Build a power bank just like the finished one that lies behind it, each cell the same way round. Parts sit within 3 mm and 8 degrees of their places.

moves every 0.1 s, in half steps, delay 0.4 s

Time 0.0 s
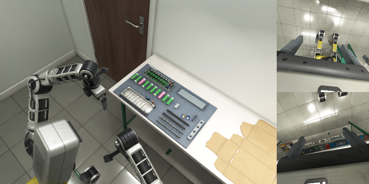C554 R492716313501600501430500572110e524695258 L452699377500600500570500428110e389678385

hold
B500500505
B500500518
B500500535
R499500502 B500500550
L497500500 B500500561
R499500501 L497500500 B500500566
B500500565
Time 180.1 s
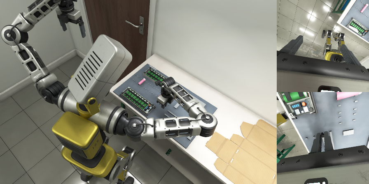C554 R536754409501600499566500575010e572688348 L417662459500600500590500457110e362641424

R412500564e449498595
R414498565e444500588
R414498565
R413498567
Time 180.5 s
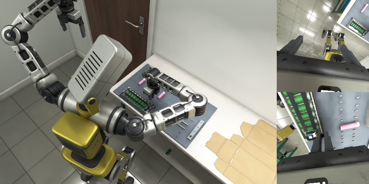C554 R517754424501600499566500575010e564686372 L416662459500600500590500457110e363641424

R415500567
R427508558
R442516544
R469528524
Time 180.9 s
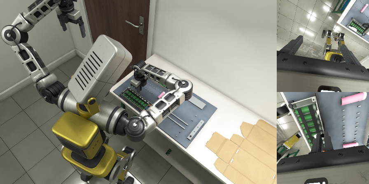C554 R498753439501600499566500575010e551686391 L416662459500600500590500457110e363641424

R490534507
R500524500
hold
hold
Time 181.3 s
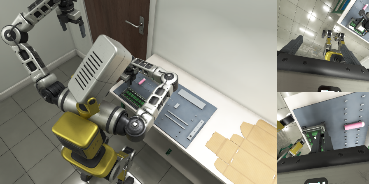C554 R486757448501600499566500575010e538689401 L416662459500600500590500457110e363641424

hold
R500504500
R500506503
R499508502
R499506502
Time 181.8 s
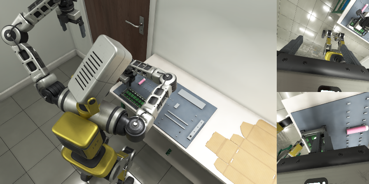C554 R486760448500600499566500575010e538691401 L416662459500600500590500457110e363641424

R500504500
R500504500
R500510500
R500514503
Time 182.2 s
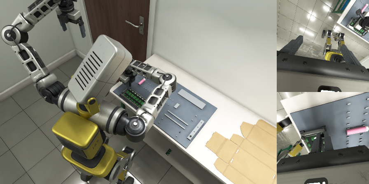C554 R486761449501600499566500575010e538692401 L416662459500600500590500457110e363641424

R500514503
hold
hold
hold
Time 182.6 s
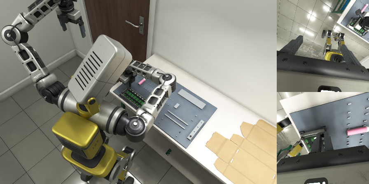C554 R486762449501600499566500575010e538692401 L416662458500600500590500457110e363641424

R499504502
R499500502500500500515
R499500502500500500506
hold
hold
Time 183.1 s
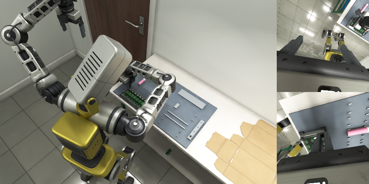C554 R486762449501600499566500575010e538692401 L416662458500600500590500457110e363641424

R502498501
R502492501
R501484498
R501488498
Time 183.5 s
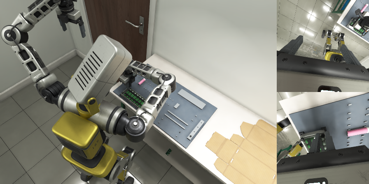C554 R485762449501600499566500575016e538692401 L416662459500600500590500457110e363641424

R500494500
R500498500
hold
R500500500500500500484
